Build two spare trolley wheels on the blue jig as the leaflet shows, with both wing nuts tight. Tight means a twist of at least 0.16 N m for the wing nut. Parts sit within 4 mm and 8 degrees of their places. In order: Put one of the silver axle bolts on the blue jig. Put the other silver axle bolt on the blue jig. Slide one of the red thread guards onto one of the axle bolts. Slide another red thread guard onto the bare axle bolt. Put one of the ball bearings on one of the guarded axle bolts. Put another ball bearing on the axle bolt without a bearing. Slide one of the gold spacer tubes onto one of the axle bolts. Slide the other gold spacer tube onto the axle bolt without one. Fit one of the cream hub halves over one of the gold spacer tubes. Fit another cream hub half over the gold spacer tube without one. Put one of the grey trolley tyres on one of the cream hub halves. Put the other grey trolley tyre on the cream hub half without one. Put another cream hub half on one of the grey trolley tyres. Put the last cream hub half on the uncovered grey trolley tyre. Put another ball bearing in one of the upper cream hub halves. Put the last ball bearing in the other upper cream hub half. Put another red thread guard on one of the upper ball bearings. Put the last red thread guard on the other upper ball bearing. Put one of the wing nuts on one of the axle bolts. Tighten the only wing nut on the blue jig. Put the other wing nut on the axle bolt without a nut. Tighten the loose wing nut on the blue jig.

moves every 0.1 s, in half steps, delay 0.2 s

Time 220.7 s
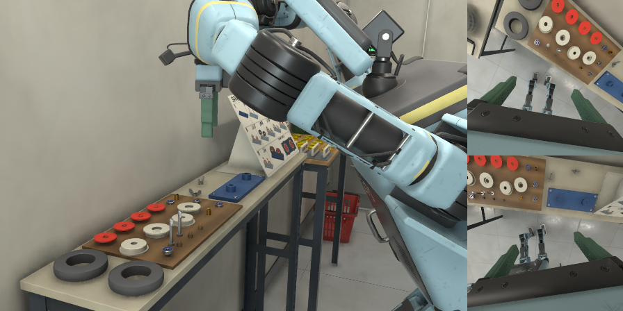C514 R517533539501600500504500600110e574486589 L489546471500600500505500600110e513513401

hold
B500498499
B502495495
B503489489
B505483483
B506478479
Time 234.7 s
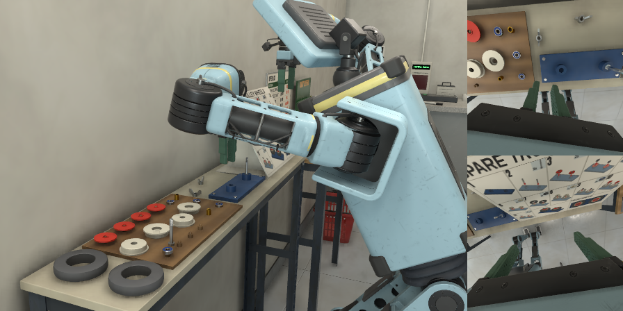C514 R546540634501600500538500593110e618499658 L497583547500600500562500578024e481533474

L464508404498478500500e525508399
L465508402500476500500e532516396
L465508402500478500500e537522402
L463506401498478500500e544516407
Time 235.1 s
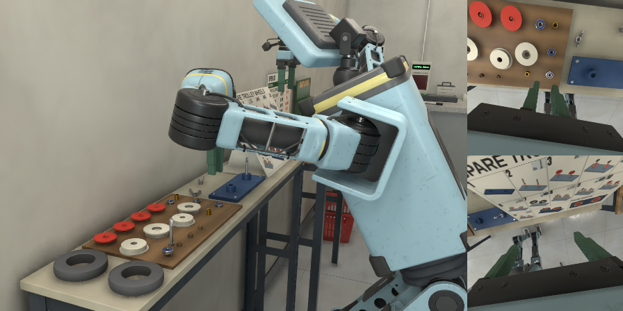C514 R546540634501600500538500593110e618499658 L489585523500600500546500589024e486538446

L463510401498478500500e549518413
L465506402500478500500
L464504404500478500500
L465510402498478500500
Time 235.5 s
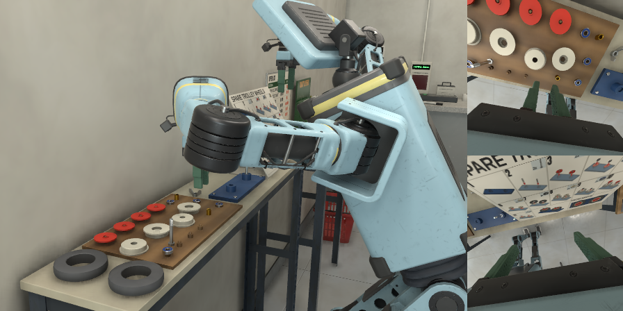C514 R546540634501600500538500593110e618500658 L482586505500600501533499594024e494541431

L465508402498478500500
L466508404500478500500
L469510411500478500500
L474510433498484502500
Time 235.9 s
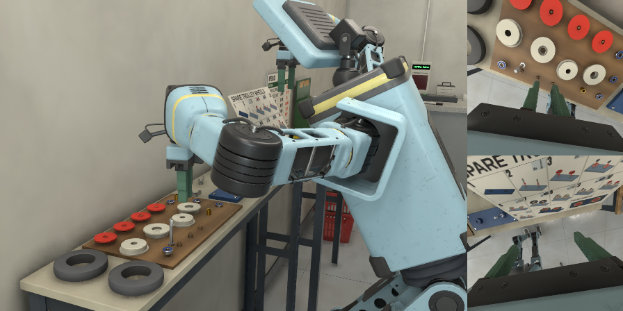C514 R546540634501600500538500593110e618499658 L474588482501600501515499599024e509547414

L483508457498490502500
L492504482
hold
L500500500500500500500
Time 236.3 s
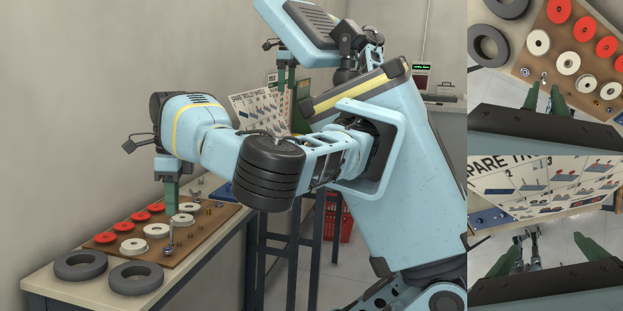C514 R546540633501600500538500593110e618499658 L470590471500600500507500600024e514549410

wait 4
L500508500500496500500
L500518500500494500500
L500532500
L500540500
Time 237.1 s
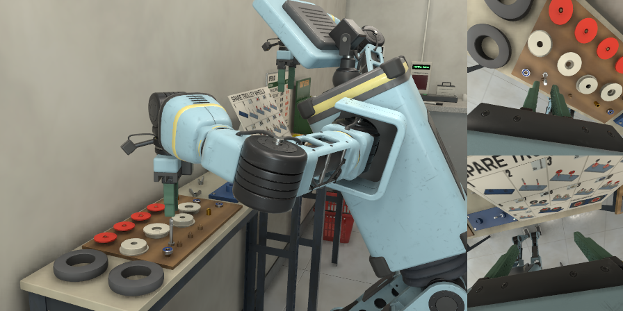C514 R546540634501600500538500593110e618499658 L470590471500600500506500600024e514549409

L500536500
L500526500
L500514500
hold
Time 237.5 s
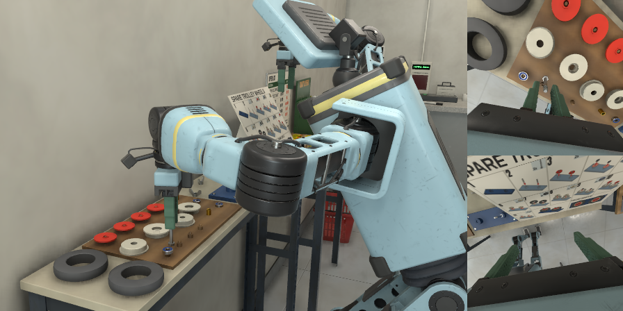C514 R546540633501600500538500593110e618499658 L470598471500600500504500600024e515551409

hold
L500498500500500502476
hold
L500500500
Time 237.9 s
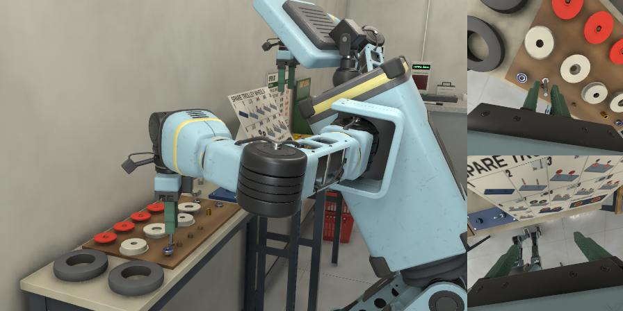C514 R546540633501600500538500593110e618499658 L470599471500600500504500600024e515551409

hold
hold
hold
L501486504e496492501
L505472513500502498500e490488506
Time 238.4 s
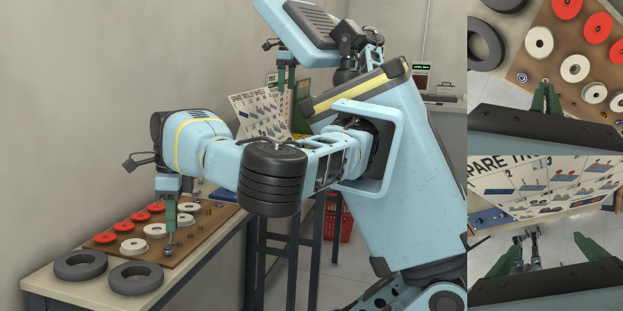C514 R546540634501600500538500593110e618499658 L470599471499600500504500600007e515551409

L513470542500512500500e474486517
L523480571500522500500e458486531
L531488591500528500500e445484545
L535492600500528500500e442484557
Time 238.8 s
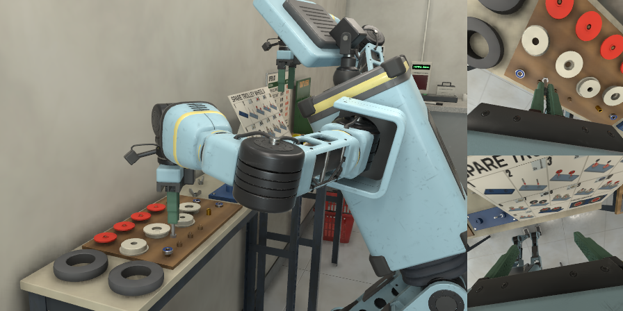C514 R546540633501600500538499593110e618499658 L471595475500600500508500600007e513549410

L536496603500528500500e440482564
L536496603500530498500e440482573
L536496603500530498500e441482579
L534496602502530500500e446484584
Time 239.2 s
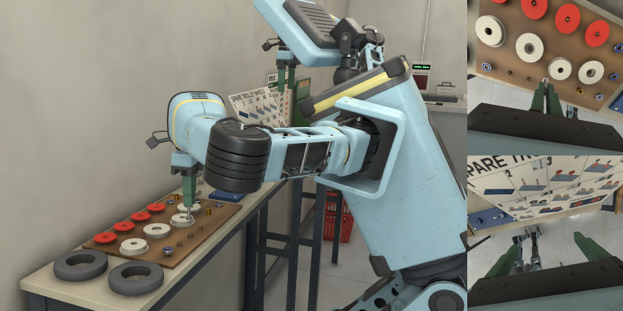C514 R546540633501600500538499593110e618499658 L479593498500600500531501595007e497544426

L534494602502530500500e451482591
L534496602500528498500e455484600
L536496605500530498500e460488606
L536498603500530500500e468490605
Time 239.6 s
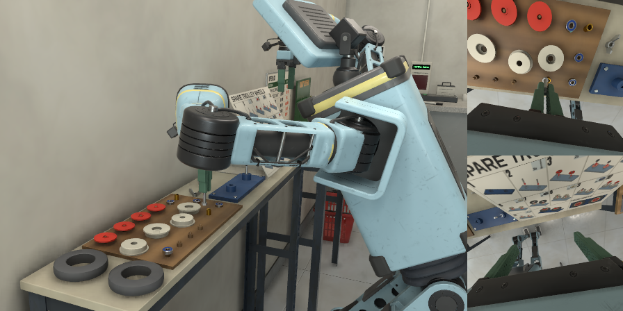C514 R546540633501600500538499593110e618499658 L487592520500600500551500586007e486540446

L536496603502530500500e476492605
L536496603502530500500e484492607
L535496598500528500500e492490607
L532496593500526500500
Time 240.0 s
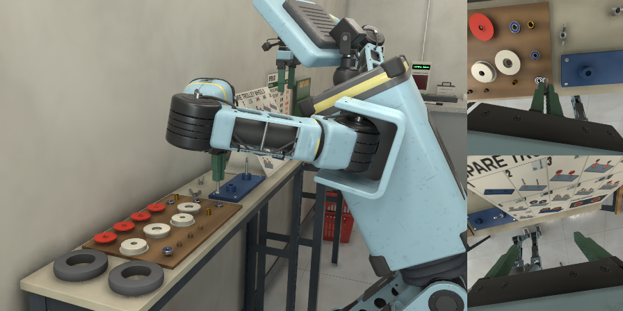C514 R546540634501600500538499593110e618499658 L493591539500600499567500574007e481539463

L525496571502520500500
L516498547502514500500
L508498520
hold
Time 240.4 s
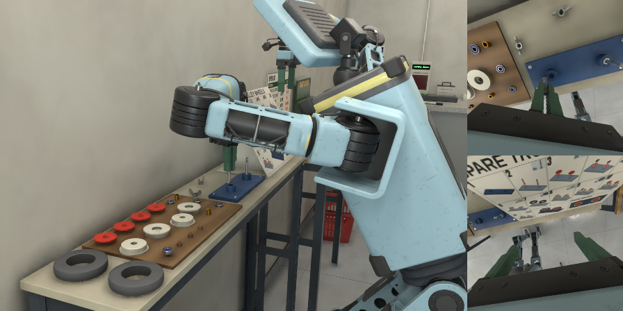C514 R546540634501600500538500593110e618499658 L500591559500600499580500561007e480538484

L500500500
hold
hold
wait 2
L500506500
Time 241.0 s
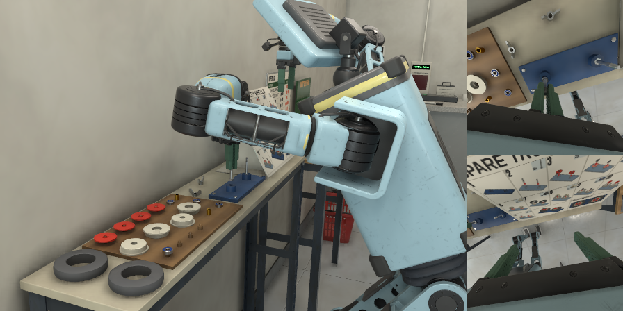C514 R546540634501600500538500593110e618499658 L501590561500600500581500558007e481538487

L500512500
L500516498
L500516498
L498514500
L498512500
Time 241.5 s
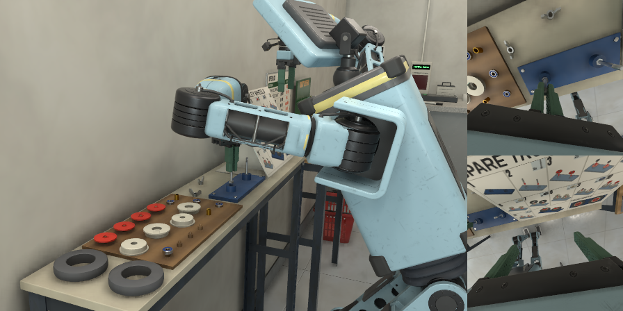C514 R546540634501600500538500593110e618499658 L501593561500600500581500558007e480539487

hold
hold
hold
hold
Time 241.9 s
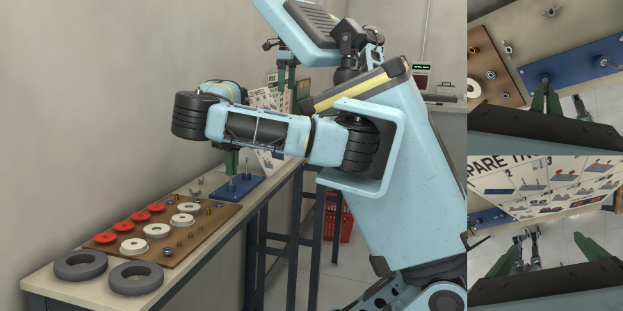C514 R546540633501600500538500593110e618499658 L501595561500600500581500558007e480540487

hold
L500500500500500500517
hold
hold
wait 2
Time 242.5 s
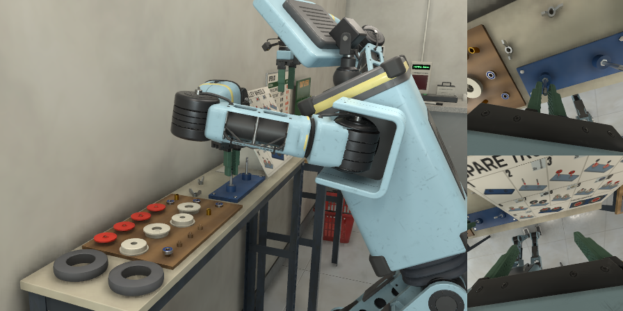C514 R546540634501600500538500593110e618499658 L501595561500600500581500558024e480540487

hold
L500482500
L498462500
L493436494
L485424486500498500531
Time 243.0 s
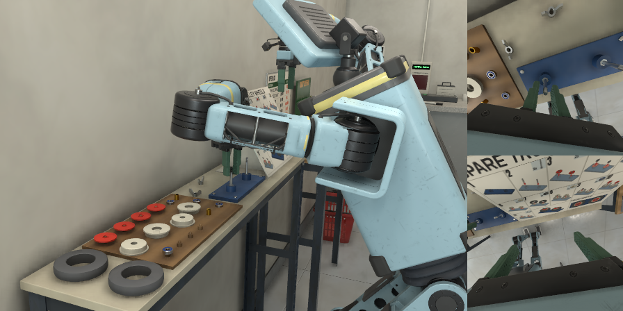C514 R546540633501600500538500593110e618499658 L501594561500600500581500558024e480540487

L459454464500490500500e502478457
L435496442500480500500e497500432
L419524430500476500500e497514421
L418532428500476500500
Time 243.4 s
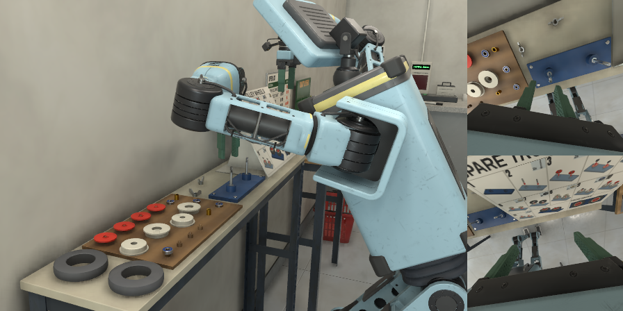C514 R546540634501600500538500593110e618499658 L495581556500600500578500562051e481534478

L420534428500478500500
L421532431500478500500
L419532430500478500500
L418532428500478502500
